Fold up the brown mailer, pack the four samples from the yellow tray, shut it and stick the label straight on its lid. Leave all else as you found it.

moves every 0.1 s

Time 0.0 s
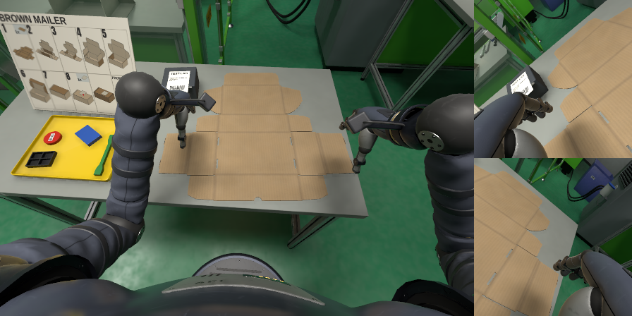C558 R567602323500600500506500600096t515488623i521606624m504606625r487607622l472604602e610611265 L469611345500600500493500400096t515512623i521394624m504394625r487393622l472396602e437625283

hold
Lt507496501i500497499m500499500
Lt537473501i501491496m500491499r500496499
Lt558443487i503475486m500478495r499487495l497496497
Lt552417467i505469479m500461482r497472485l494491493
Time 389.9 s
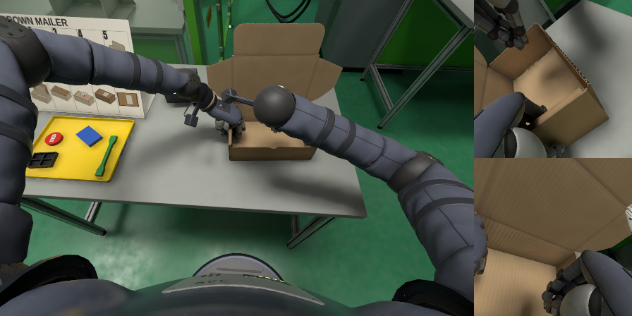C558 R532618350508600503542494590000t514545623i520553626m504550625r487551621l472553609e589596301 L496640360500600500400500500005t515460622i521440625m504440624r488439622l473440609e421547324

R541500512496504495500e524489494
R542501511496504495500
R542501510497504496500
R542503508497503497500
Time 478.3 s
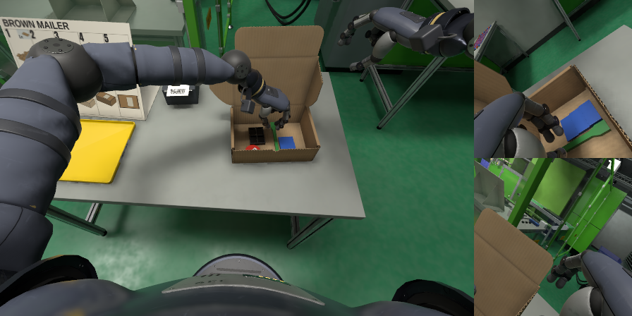C558 R566573365472589535471457586042t515522624i524579625m506579624r490540561l479540555e632574269 L529626359504600500400504493013t515467624i524439625m506439625r490460566l479461560e435557327

R491495502499501498500i500503500r500499503l500499503 L491493498500500498500
R488491503498502497500t500491501i500503500m500502501 L485487495500499496500
R477486505497503496500r500500502l500500502 L472483495501497492500
R467483508496504494500t500502500i500499500m500499500r500501502 L459483495501496488500
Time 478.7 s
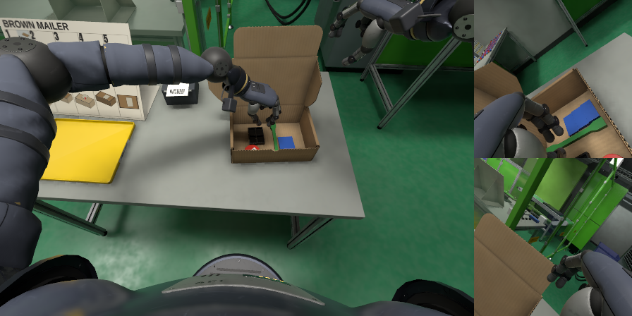C558 R558568367478592533473462588054t515512625i524581625m506581625r491539565l479539559e626574278 L519620357513599502401513490013t515467624i524439625m506439625r490460566l479461560e422555324

R462483511496505493500t500507499i500498500m500497499r500501501 L453488496501496487500
R464486512495506493500t500502500i500499500m500499500r500501501 L454493497501495486500
R468489514493507494500t500507500i500496500m500496500r499500499l500500499 L456495499501495486500
R469491516493508496500t500502500i500495500m500496500r499500500l500500501 L457497500502496486500
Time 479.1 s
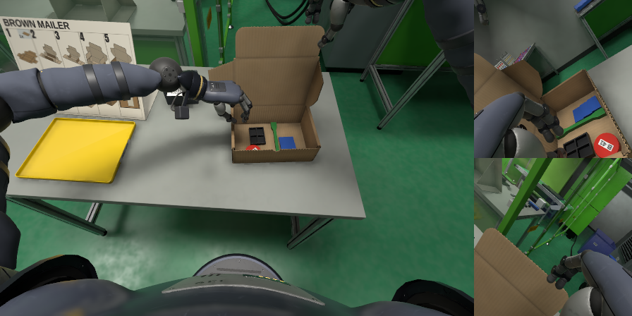C558 R544563373489596526478473594046t515518624i524579625m506578625r490540565l479539559e613568298 L501616357533594506407533484013t515467624i524439625m506439625r490460566l479461560e399562312

R468492516493508496500t500504500i500498500m500499500l501500500 L457499500503496486500
R467493516493508496500t500499500i500499500m500499500r500500501l500500501 L457501501503495485500
R467495517493509497500t500503500i500498500m500499500 L460501501503494485500
R468499518493508497500t500499500i500499500m500500501 L463501502503494485500
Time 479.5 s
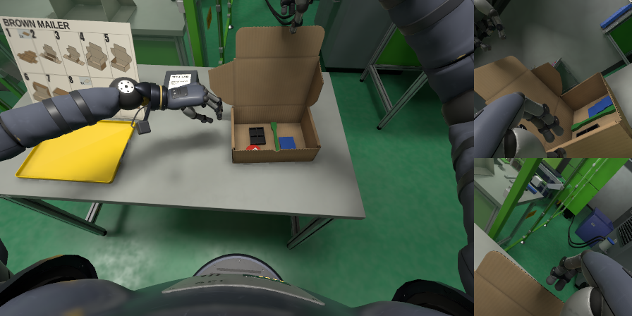C558 R530560380497599515490484598041t515520624i524576625m506576625r490540566l478539560e596560311 L484615357552584514419554479013t515467624i524439625m506439625r490460566l479461560e384574295

R469501518494506498500i500499500m500499500e462484517 L466500503504495485500
R471503516496505499500 L469501505504495486500
R477503512497504499500 L476501504503495488500
R484503508498503500500 L485501503502497491500
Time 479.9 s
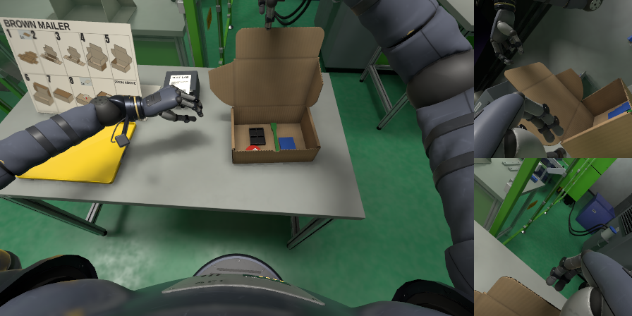C558 R519562386500600508496492600042t515518624i524576625m506576625r490540566l478539560e580555317 L472616359566572523432570476013t515467624i524439625m506439625r490460566l479461560e380583282

R493501504 L494501502
R500501501500500500500
hold
hold
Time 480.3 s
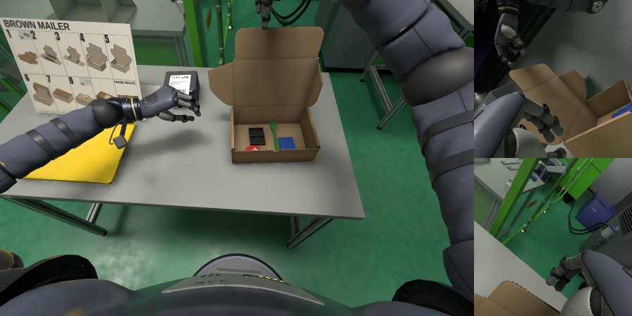C558 R517563386500600508497492600042t515518624i524576625m506576625r490540566l478539560e577555318 L471616360567570523434571477013t515467624i524439625m506439625r490460566l479461560e379585281

hold
hold
R499499499 L501500499
R499498498
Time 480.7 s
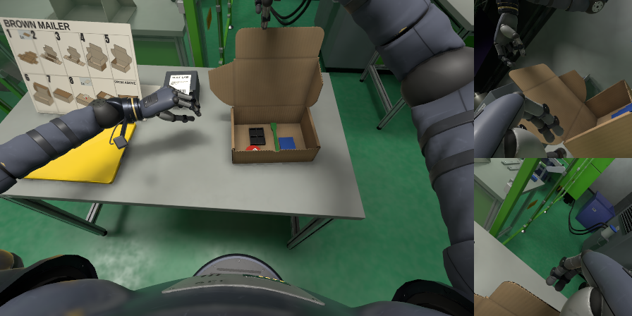C558 R517562386500600508497492600042t515518624i524576625m506576625r490540566l478539560e578555318 L471616360567570523434571477013t515467624i524439625m506439625r490460566l479461560e379585281

hold
hold
hold
L501500500t501500500i500498501
Lt520496500i501488502m500491503r500500502
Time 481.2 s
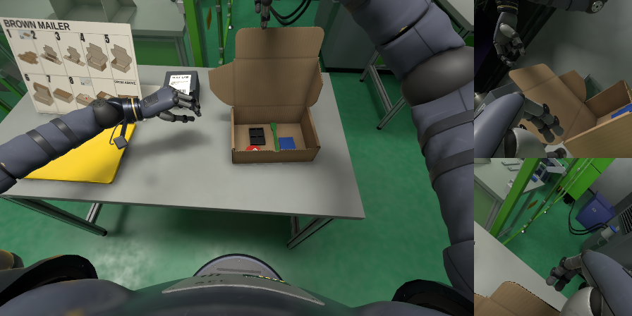C558 R517562386500600508497492600042t515518624i524576625m506576625r490540566l478539560e577554318 L471616360567570523434571477014t515467624i524439625m506439625r490460566l479461560e379585281

Lt541475489i503453497m500472506r499497524l500502508
Lt548457474i503433483m499431494r495464552l495489533
Lt531445459i501437474m498420477r493411540l486452543
Lt505450458i499464478m498442476r494404512l480422522
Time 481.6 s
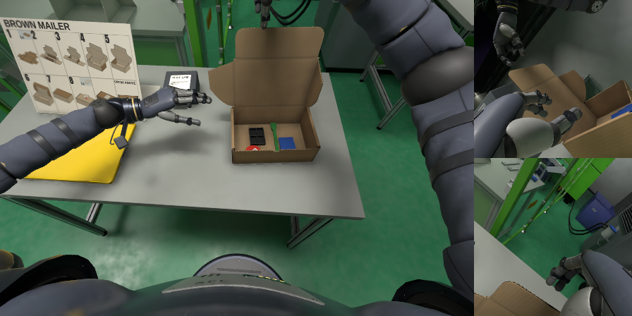C558 R517562386500600508497492600042t515518624i524576625m506576625r490540566l478539560e577554318 L471616360567570523434571477036t562439610i527385619m506392629r488447606l479459581e380585281

Lt489466471i499485488m498472480r497431485l484428495
Lt492483484i500495495m499496496r499474484l492464486
Lt497499499i496512511m499513509l500491493
Lt498517510i491544525m499556521r501529515l501509506
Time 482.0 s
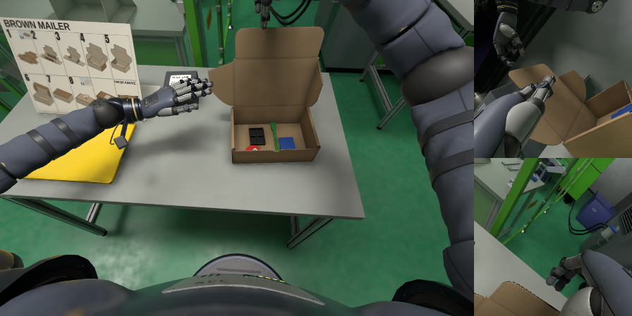C558 R517562386500600508497492600042t515518624i524576625m506576625r490540566l478539560e577554318 L471616360567570523434571477025t559397573i526362603m504354609r483360602l459383591e379585281

Lt488532515i492575525m501593496r505579509l509547512
Lt475543509i495573513m502588464r507596472l516574489
Lt469542497i499553499m502552449r506569452l515565465
Li500522497r503526455l514532458
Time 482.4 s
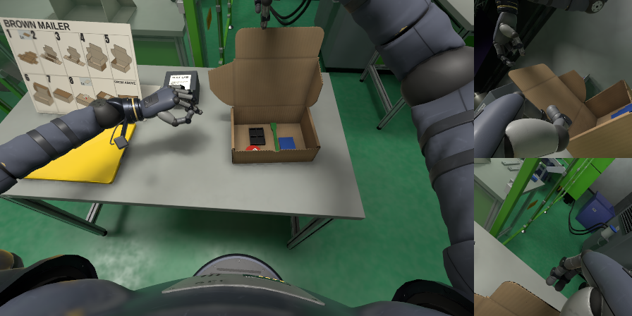C558 R517562386500600508497492600042t515518624i524576625m506576625r490540566l478539560e577554318 L471616360567570523434571477000t536438586i517442627m505454588r489457586l472456585e379585281

Lt485517494i500506499l507506478
Lt493506500i500502500r500500493l501501493
L499500501500499499500t497502499l501500496
R501501500 L498499503498497497500t499502499i500504499l500500497
